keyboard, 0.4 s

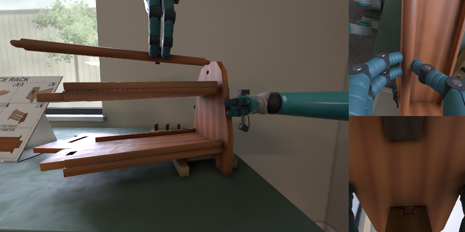R 99 7 327, -96 5 -27, 27 1 -96, 126, tips 0 -80 142, 12 83 141, -12 77 144. L -31 -101 239, 0 100 0, -28 0 96, 9, tips 0 13 144, 12 -13 146, -12 -13 146. Base. Head -9 6. Camera 159, 0 10 100, 100 0 0

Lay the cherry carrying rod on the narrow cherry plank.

L> f4 w40 x9
